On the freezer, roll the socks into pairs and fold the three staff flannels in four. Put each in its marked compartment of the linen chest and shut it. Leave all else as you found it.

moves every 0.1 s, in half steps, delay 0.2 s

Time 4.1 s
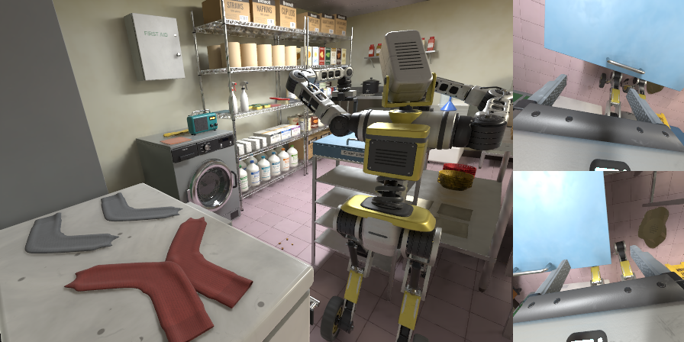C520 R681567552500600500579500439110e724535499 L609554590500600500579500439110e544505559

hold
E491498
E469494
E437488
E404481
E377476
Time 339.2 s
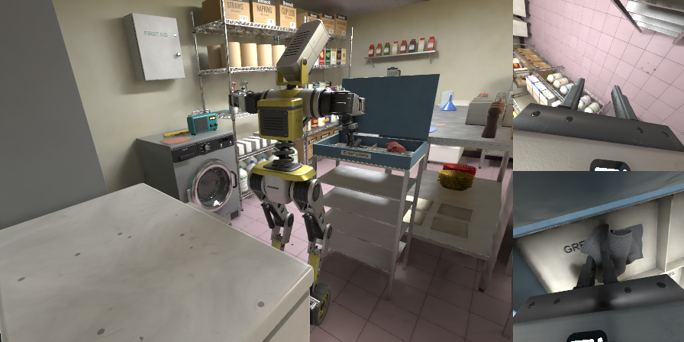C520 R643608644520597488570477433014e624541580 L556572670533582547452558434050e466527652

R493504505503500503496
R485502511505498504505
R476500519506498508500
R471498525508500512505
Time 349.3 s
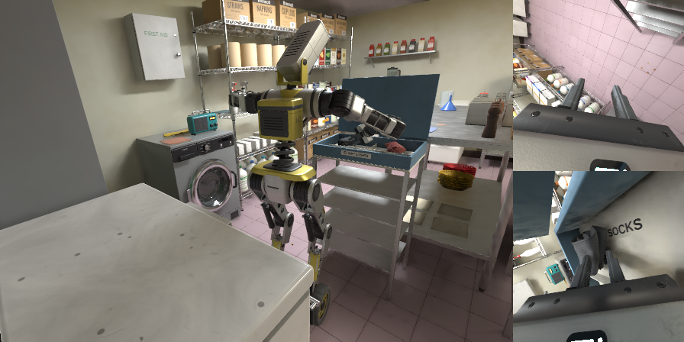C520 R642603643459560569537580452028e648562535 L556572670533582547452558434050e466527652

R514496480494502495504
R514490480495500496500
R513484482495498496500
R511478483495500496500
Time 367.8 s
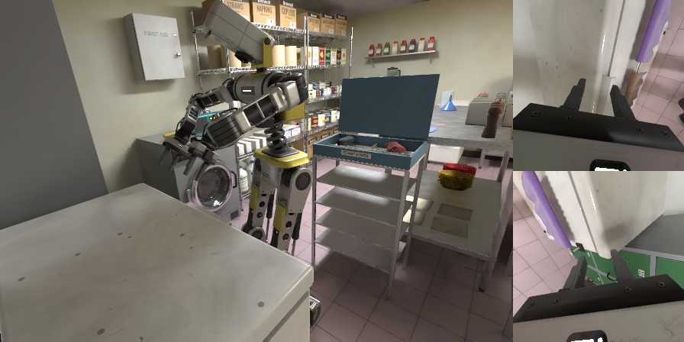C520 R389588522451574454446433450044e415526616 L429586480452575454556566550046e473532434

R511554504497492503500 L489562536496492505500e486536557
R508558501497494503500e503522492 L488564528499494504500e493530544
R504562499 L489566519
R502566501 L489570513499500502500
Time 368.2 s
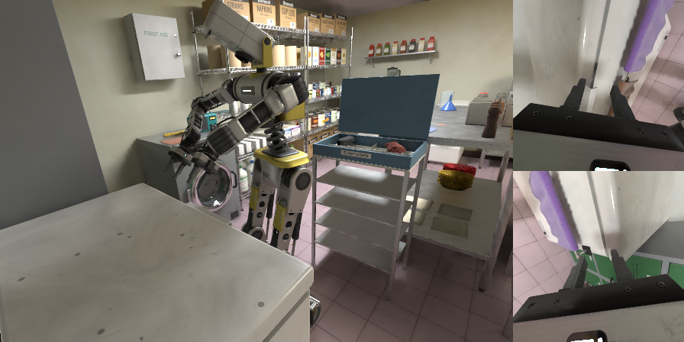C520 R392599523452572449451430448044e418530617 L427599489452571449550570551046e469542448

R500570500500498500500 L490574511
R500574500 L490574511
R499580497 L490574511
R499584497 L492578510
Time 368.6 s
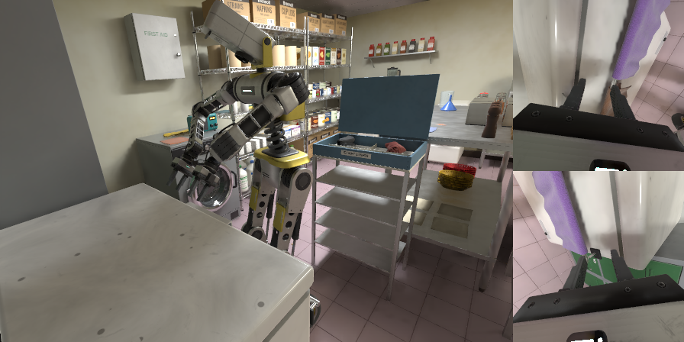C520 R393614523452571448452429448044e418537614 L425615492452570448548571551046e470549455

R499582497 L493578508e512528538
R501560498 L497558503e509518529
R500538500 L499536502
R500516500 L501518503
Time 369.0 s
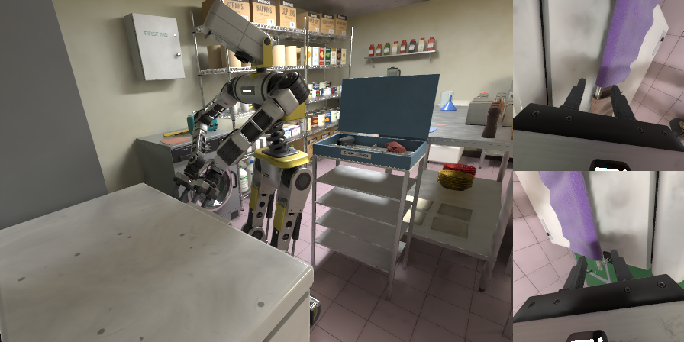C520 R392632523452571448452430448044e421547609 L423631494452570448548571551046e473556464

hold
L500500500
hold
R498500499
R496504499 L499504497
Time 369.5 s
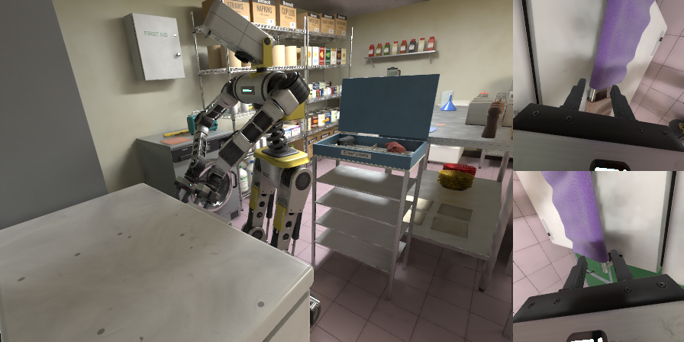C520 R392635523452571448452430448044e422550607 L423635494452571448548571551046e474558466

R493506495 L496508494
R486512491499502502500 L489514488
R481518487 L487520483
R481522487 L485524482
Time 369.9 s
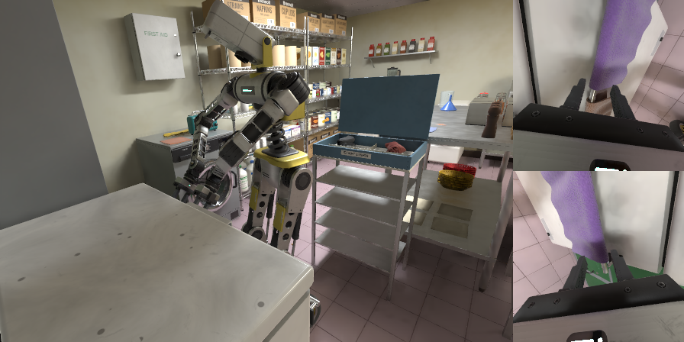C520 R391636522452571448452429448044e422551606 L422636493452571448548571551046e474558466

R480520484 L484524484
R483522481 L484524484502500501500
R484522484 L486522485
R491516490 L489516488
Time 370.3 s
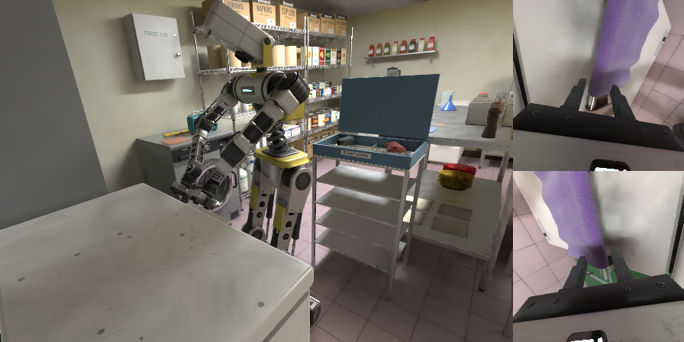C520 R387640519451570448452429448044e422554602 L419641489452571448548571551046e475560468

R494510494e495502485 L494510494
hold
hold
hold
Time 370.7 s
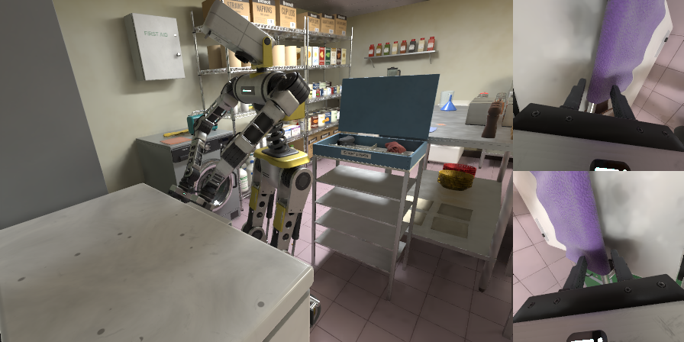C520 R385644516451570448452429449044e422556597 L417644487452571449548571552046e476561469

hold
R500500500500500500496 L501500498500500500496
hold
R500500500500500500496 L500500500500500500496
L499500502500500500496
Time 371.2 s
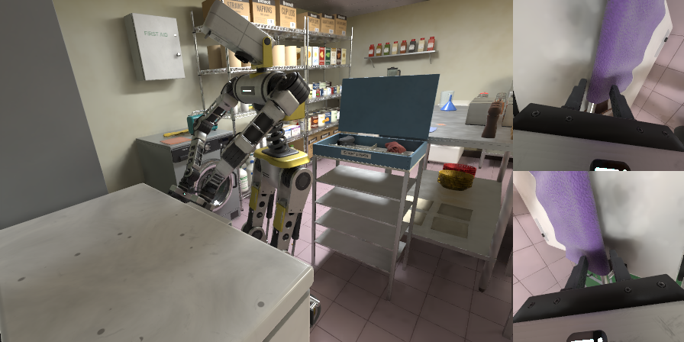C520 R385644516451570448452429449040e421556597 L417644487451571449548570552042e476561469

R500500500500500500496 L499500502500500500496
L500500500500500500496
R500500500500500500496 L500500500500500500496
L500500500500500500496
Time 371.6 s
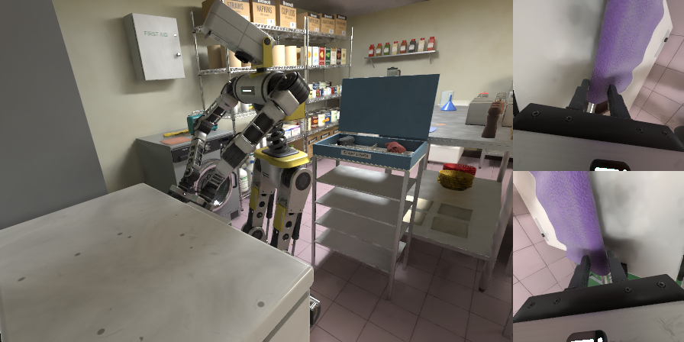C520 R385644516451570448452429449032e421556597 L417644487451571449548571552034e476561469

L500500500500500500496
hold
R500500500500500500496 L500500500500500500496
hold
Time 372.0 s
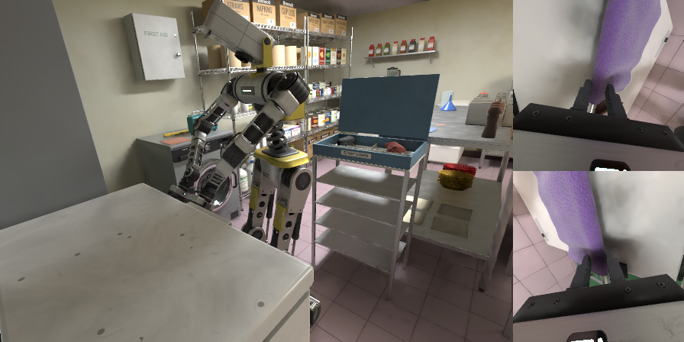C520 R385644516451570448452429449028e421556597 L417644487451571449548571552027e476561469

R500500500500500500496 L502502501501500498496
hold
R500502500500500500496 L502502501500500500496
hold
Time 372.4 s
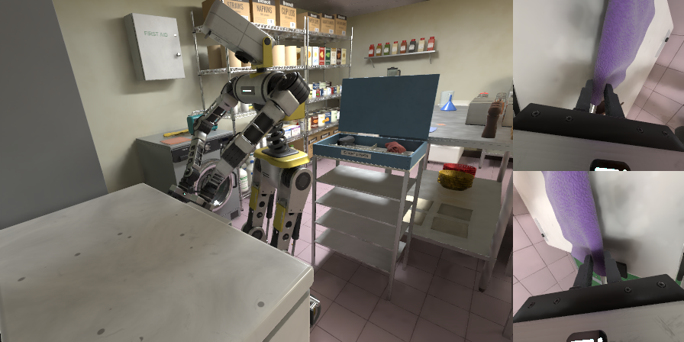C520 R385644516451570448452429449021e421556597 L416644487452571449548571552022e476561469

L501502503501500498496
hold
R502502501501500498496 L502504501501500498505
hold
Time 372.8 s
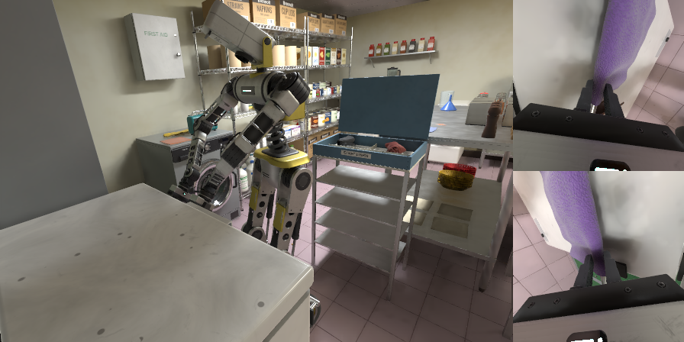C520 R385644516451570448452429449020e421556597 L416644487452571448548571551021e476561469

R500502500500500500505
hold
hold
R500502500501500498500
